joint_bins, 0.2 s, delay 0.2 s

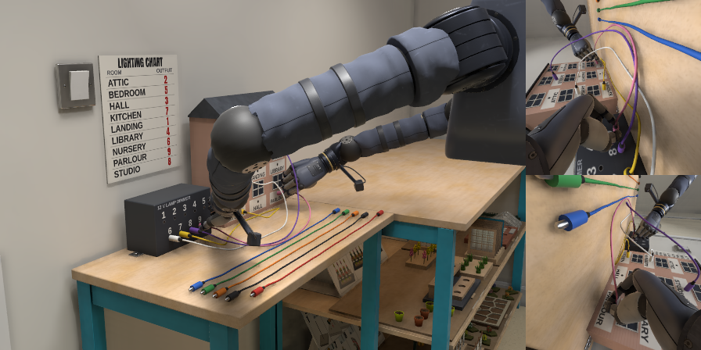R joints 48 47 -70 75 -56 20 48, 664 -221 814, 81 6 -59, -7 100 0, 0, tips 19 41 123, 17 51 124, 6 45 63, -11 43 56, -22 42 51. L joints 64 41 -99 85 -24 -9 35, 648 123 816, 81 1 -58, -6 100 -5, 0, tips 14 -36 124, 16 -58 126, 6 -45 63, -10 -43 56, -22 -42 51. Torso joints 700. Base. Camera -183 1057 1199, 57 -79 -21, -81 -58 -1

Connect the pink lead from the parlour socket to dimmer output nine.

128 130 127 132 127 126 130 0 128 126 128 128 130 128 128 128 128 128 128 128 128 128 128 129 130 127 131 129 126 128 14 128 130 128 128 127 128 128 128 128 128 128 128 128 128 128 128 128 128 128
